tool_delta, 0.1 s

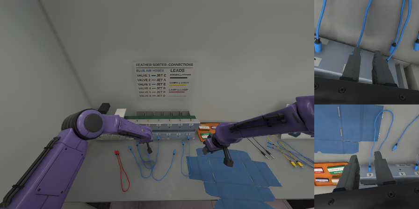R 275 546 290, -3 99 17, -98 0 -18, 30. L -84 702 448, -7 93 37, -98 0 -19, 25. Base. Head 0 38. Camera 789, 0 62 79, 100 0 0

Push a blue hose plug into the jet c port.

R500500500 L499518517496500489496 B500500500 E500500
